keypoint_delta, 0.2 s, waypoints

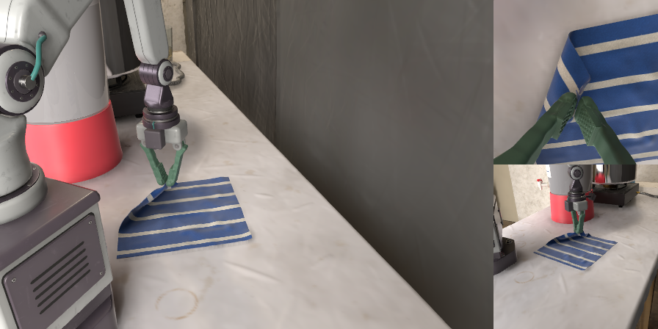R -166 444 792, -1 100 1, 97 1 -23, 2. Camera 502, -1 47 89, 100 1 0

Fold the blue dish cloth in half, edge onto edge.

R545498493507500501497500499
